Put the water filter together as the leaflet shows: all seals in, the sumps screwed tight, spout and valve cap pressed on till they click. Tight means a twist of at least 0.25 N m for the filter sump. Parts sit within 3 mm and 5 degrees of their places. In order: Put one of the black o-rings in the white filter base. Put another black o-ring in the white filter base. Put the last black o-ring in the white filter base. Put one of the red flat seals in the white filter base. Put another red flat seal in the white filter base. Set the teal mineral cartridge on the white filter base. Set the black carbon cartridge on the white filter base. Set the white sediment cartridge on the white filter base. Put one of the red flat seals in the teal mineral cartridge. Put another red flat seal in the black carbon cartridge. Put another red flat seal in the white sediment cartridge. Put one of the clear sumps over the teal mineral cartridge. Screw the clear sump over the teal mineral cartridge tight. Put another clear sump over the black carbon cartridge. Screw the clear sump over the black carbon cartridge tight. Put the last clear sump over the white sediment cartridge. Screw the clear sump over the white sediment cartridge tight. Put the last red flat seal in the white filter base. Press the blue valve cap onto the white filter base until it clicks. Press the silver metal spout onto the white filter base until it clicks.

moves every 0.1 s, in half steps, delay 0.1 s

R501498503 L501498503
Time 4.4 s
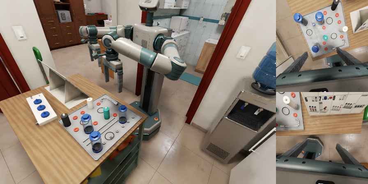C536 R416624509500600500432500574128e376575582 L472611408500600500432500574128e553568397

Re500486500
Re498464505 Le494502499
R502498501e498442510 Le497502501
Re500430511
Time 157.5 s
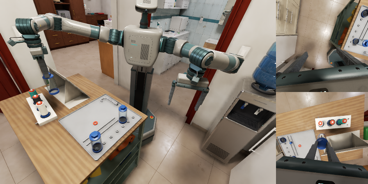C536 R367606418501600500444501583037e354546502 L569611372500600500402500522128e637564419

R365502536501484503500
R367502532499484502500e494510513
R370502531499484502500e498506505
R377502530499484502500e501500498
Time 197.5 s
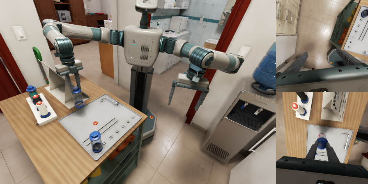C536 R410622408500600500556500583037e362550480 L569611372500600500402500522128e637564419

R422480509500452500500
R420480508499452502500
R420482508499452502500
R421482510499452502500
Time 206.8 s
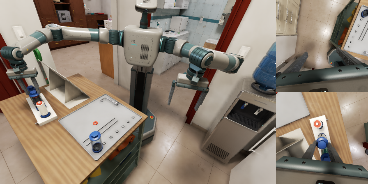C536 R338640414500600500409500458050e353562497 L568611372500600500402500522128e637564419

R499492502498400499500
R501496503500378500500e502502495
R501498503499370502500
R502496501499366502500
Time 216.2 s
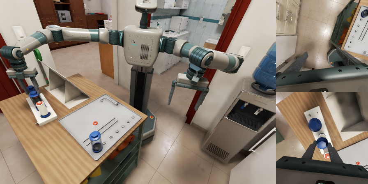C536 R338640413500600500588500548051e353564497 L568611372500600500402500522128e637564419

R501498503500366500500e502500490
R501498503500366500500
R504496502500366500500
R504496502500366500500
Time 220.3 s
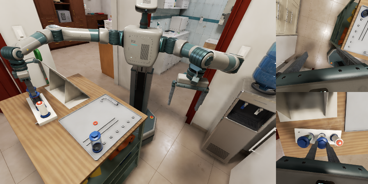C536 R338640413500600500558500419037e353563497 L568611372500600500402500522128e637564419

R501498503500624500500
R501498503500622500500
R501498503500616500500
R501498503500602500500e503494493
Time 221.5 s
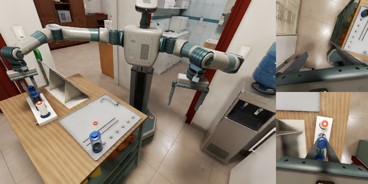C536 R338640413500600500431500427037e353562497 L569611372500600500402500522128e637564419

hold
R501498503
hold
R503496499500496500500
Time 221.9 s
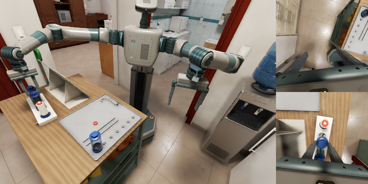C536 R338641414501600500431500428051e353562498 L568611372500600500402500522128e637564419

R502496501499484502500
R502498501499466502500
R501498503500436500500
R502498501500408500500
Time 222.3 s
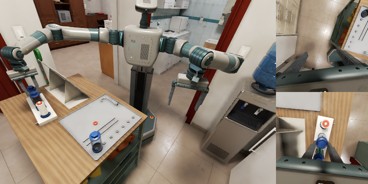C536 R338641414500600500440500420051e353562498 L568611372500600500402500522128e637564419

R502498501500386500500
R501498503500376500500
R503498503500374500500e502502495
R503498503500372500500
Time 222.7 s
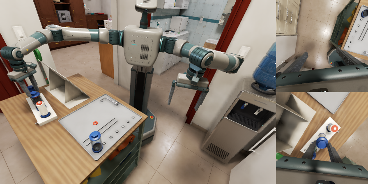C536 R338641413500600500502500400051e353563497 L568611372500600500402500522128e637564419

R504496502499372502500
R503498503500372500500
R501498503500372500500e503498493
R501498503500372500500
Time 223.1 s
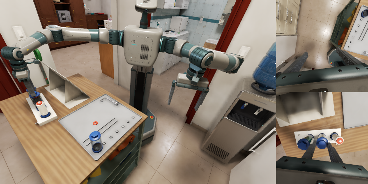C536 R338641414500600500570500429051e353564497 L568611372500600500402500522128e637564419

R502496501498372499500
R502496501500372500500
R502496501500372500500
R502498501500372500500
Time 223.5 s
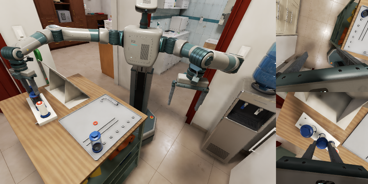C536 R338641414500600500599500488051e353563497 L568611372500600500402500522128e637564419

R502498501500372500500
R501498503500372500500e502500495
R501496503500372500500
R501496503500374500500
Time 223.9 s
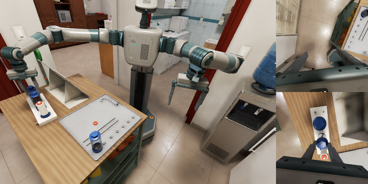C536 R338641413500600500580500560051e353564497 L568611372500600500402500522128e637564419

R501496503500376500500
R501498503500380500500
R502498501500394500500
R501498503500412500500
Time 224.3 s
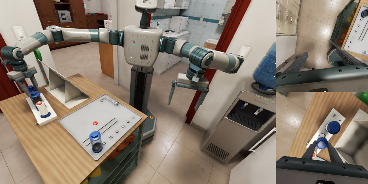C536 R338640413500600500510500599051e352565498 L568611372500600500402500522128e637564419

R501496503500438500500e503494493
R501496503500458500500
R502496501500478500500
R504498502
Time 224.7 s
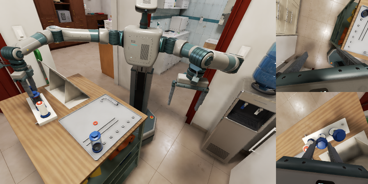C536 R338640414500600500473500596051e353564498 L568611372500600500402500522128e637564419

hold
R503498503500500500482
R501498503
hold
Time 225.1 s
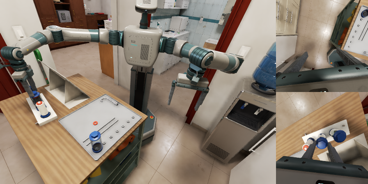C536 R338640413500600500471500596037e353564498 L568611372500600500402500522128e637564419

hold
R501498503500502500500
R501498503500516500494
R501498503500534500500
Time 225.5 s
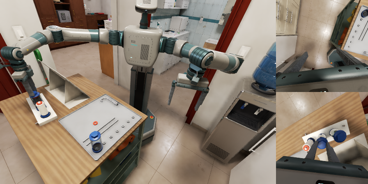C536 R338640413500600500473500596037e353564498 L568611372500600500402500522128e637564419

R501498503500566500500
R502498501500592500500
R501498503500614500500
R501498503500622500500
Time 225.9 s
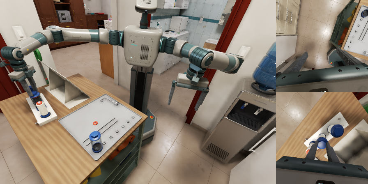C536 R338640413500600500512500599037e353564498 L568611372500600500402500522128e637564419

R501498503500626500500
R501498503500628500500e503492488
R501498503500628500500
R501500503500628500500
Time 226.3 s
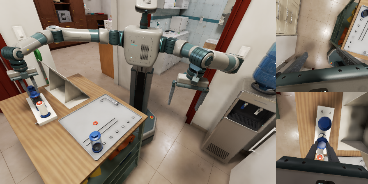C536 R338641413500600500582500557037e353564498 L568611372500600500402500522128e637564419

R501500503500628500500
R499500502500628500500
R499500502500628500500
R499500502500628500500
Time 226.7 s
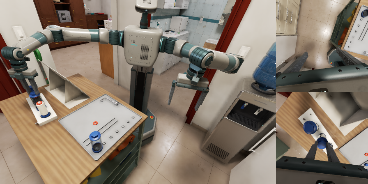C536 R338641414500600500600500495037e353564498 L569611372500600500402500522128e637564419

R499500502500628500500e503496493
R499500502500628500500
R499500502500628500500
R499500502500630500500
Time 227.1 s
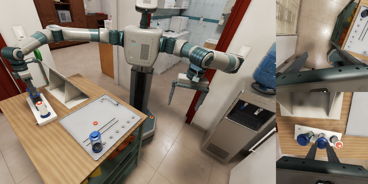C536 R338641413500600500562500421037e353563497 L569611372500600500402500522128e637564419

R499500502500630500500
R499498502500628500500e503494493
R498498504500624500500
R498498504500620500500
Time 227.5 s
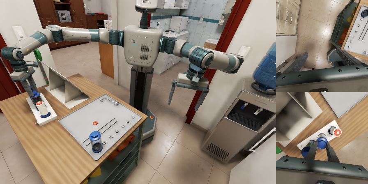C536 R338641413500600500499500400037e353563497 L569611372500600500402500522128e637564419

R498498504500606500500
R500498504500590500500
R501498503500566500500
R503498503499546502500
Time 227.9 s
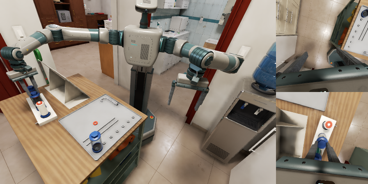C536 R338641414500600500440500420037e353563498 L568611372500600500402500522128e637564419

hold
R504498502502512501500
hold
hold
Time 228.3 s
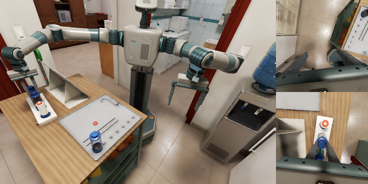C536 R338641414500600500432500426037e353563498 L568611372500600500402500522128e637564419

hold
R501498503500502500514
hold
hold
hold
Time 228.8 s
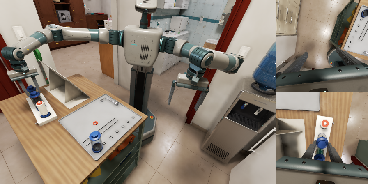C536 R338641414499600500432500427051e353563498 L568611372500600500402500522128e637564419

R504488502
R504474502
R516460494500494500500
R535456481500482500500e510478478
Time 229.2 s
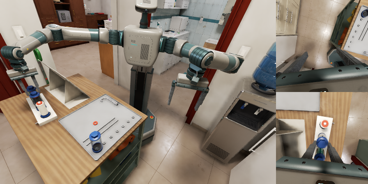C536 R338639414500600500432500427051e353562498 L568611372500600500402500522128e637564419

R562464464500470500500e515476461
R580476455500460500500
R589488448500456500500
R593492445500454500500
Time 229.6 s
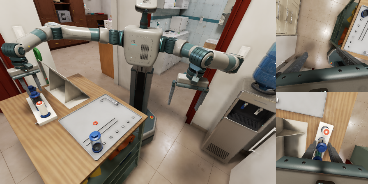C536 R350633406500600500448500414051e355558492 L569611372500600500402500522128e637564419

R595492444500454500500
R597490445501452498500
R600490444501452498500
R600490444498452499500
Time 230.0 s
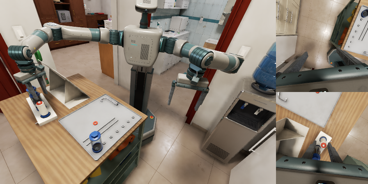C536 R366632397500600501474500403051e360557482 L568611372500600500402500522128e637564419

R598492443498454499500
R597492445498454499500
R595494444500454500500
R593494445500452500500e552492429
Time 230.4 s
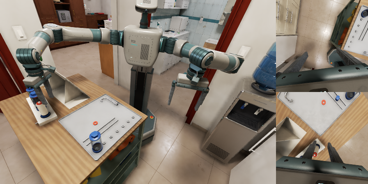C536 R381631388500600500499500400051e365557474 L569611372500600500402500522128e637564419

R591494444500452500500
R591492444498454499500
R594492446498454499500
R595494449498454499500
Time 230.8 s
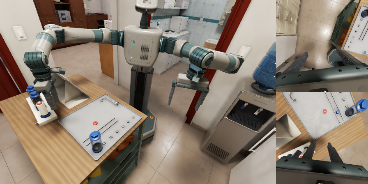C536 R397630378500600500527500404051e373555462 L569611372500600500402500522128e637564419

R594496448500454500500
R592494447500454500500
R585494448500458500500
R572492458498464499500
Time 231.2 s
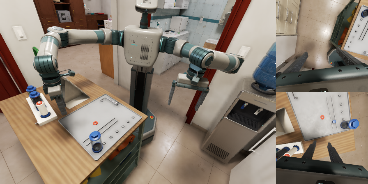C536 R413630369500600501552501415051e384556451 L569611372500600500402500522128e637564419

R553494469498472499500
R536494479498480499500
R521496488
hold
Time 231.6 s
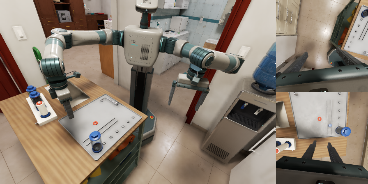C536 R423629363500600500566500425051e394556443 L569611372500600500402500522128e637564419

hold
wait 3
R498498504
R496500505
hold
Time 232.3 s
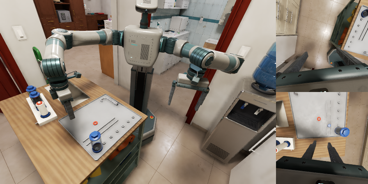C536 R423629362500600500566500425051e394556443 L569611372500600500402500522128e637564419

hold
R498498504
hold
hold
B500500505
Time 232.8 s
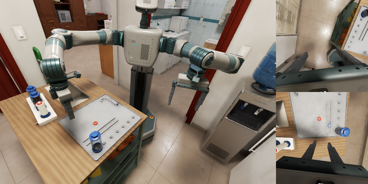C536 R423629363500600500566500425051e394557443 L569611372500600500402500522128e637564419

B500500519
B500500536
B500500545
B500500541
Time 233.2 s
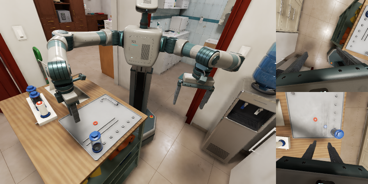C536 R437629355501600500572500431051e402556433 L582611377500600500401500514128e646564430

B500500526
hold
hold
hold
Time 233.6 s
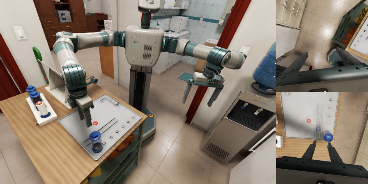C536 R446629352500600500575500434051e407556428 L589611380500600500400500509128e651564436

hold
hold
hold
hold
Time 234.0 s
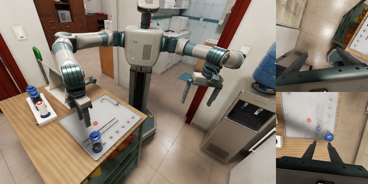C536 R446629352500600500575500434051e407556428 L590611380500600500400500509128e651564436

hold
R498496504
R499482502
R502468501500498500500
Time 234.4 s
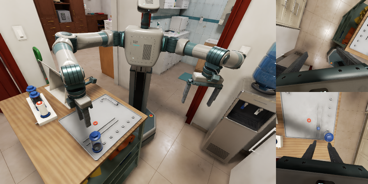C536 R446629352500600500575500434051e407556428 L589611380500600500400500509128e651564436

R504470502500484500500
R505484502500470500500
R506498501500458500500
R506504501500454500500
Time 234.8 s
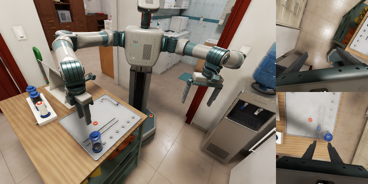C536 R447625352500600500584500445051e408555428 L589611380500600500400500509128e651564436

R506508501500452500500
R508510501500452500500
R509510500500452500500
R509510500498452499500
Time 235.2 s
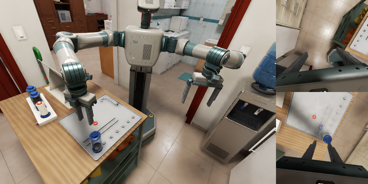C536 R448627351500600500596500471051e409556427 L589611380500600500400500509128e651564436

R507510499498452499500
R507510499500452500500
R507510499500452500500
R509510500500452500500
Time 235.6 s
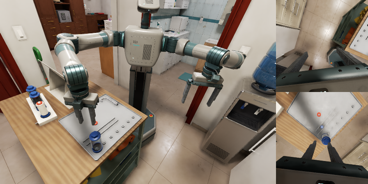C536 R450629350500600500600500500051e410558426 L589611380500600500400500509128e651564436

R507510499500452500500
R507510499500452500500
R507510499500452500500
R507510499498452499504
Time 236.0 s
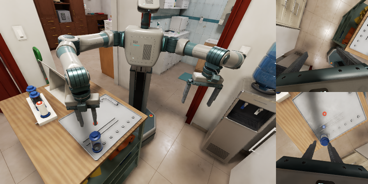C536 R451631350500600501596500528051e411560425 L589611380500600500400500509128e651564436

R507510499498452499500
R507510499500452500497
R509510500500452500500
R510510498500452500500
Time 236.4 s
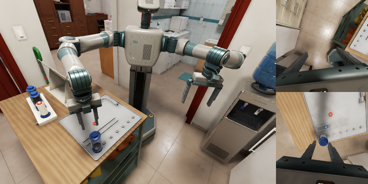C536 R453633349500600500586500551052e412561425 L589611380500600500400500509128e651564436

R507510499500452500500
R507510499500452500500
R506510501500452500500
R507512499498452499500
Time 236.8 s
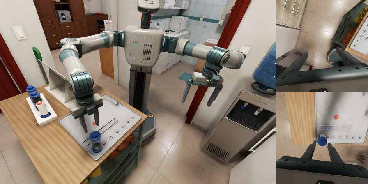C536 R454635348500600500565500576052e414563424 L589611380500600500400500509128e651564436

R507512499498452499500
R506512501500452500500
R506510501500456500500
R504512502500462500500
